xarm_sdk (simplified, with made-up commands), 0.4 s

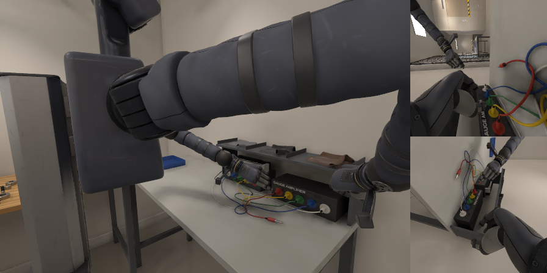R 602 -319 170, 79 0 -62, 0 100 0, 12, tips 14 28 124, 15 66 125, 7 43 74, -10 40 66, -22 39 60. L 583 -25 93, 72 -38 -58, 33 93 -19, 12, tips 15 -28 125, 15 -66 126, 6 -44 74, -10 -40 66, -21 -39 60. Base. Camera -24 -542 432, 51 85 -15, 86 -52 -2
right.set_servo_cartesian([602.3, -318.6, 169.8, 179.9, 52.0, 179.7])
right.set_gripper_position(104)
right.move_thumb(14.4, 27.8, 124.0)
right.move_index(15.4, 66.2, 125.1)
right.move_middle(6.7, 43.1, 73.9)
right.move_ring(-10.2, 40.5, 65.8)
right.move_little(-21.6, 38.8, 59.8)
left.set_servo_cartesian([583.1, -24.5, 93.3, -161.6, 52.0, 175.3])
left.set_gripper_position(105)
left.move_thumb(15.1, -28.1, 124.5)
left.move_index(14.8, -66.2, 125.9)
left.move_middle(6.3, -43.5, 74.2)
left.move_ring(-9.9, -40.1, 66.3)
left.move_little(-21.5, -39.2, 59.7)
base.move(0.0, 0.0, 0.0)

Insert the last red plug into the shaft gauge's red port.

right.set_servo_cartesian([602.2, -318.8, 169.6, 179.9, 52.0, 179.7])
right.set_gripper_position(109)
right.move_thumb(14.5, 27.7, 124.0)
right.move_index(15.4, 65.9, 125.0)
right.move_middle(6.6, 43.7, 74.1)
right.move_ring(-10.3, 40.6, 65.2)
right.move_little(-21.4, 38.8, 59.8)
left.set_servo_cartesian([562.9, -39.4, 94.2, -167.6, 51.7, 158.2])
left.set_gripper_position(100)
left.move_thumb(15.1, -28.0, 124.5)
left.move_index(14.6, -65.9, 125.9)
left.move_middle(6.3, -43.7, 74.4)
left.move_ring(-9.9, -40.1, 66.4)
left.move_little(-21.1, -39.2, 58.9)
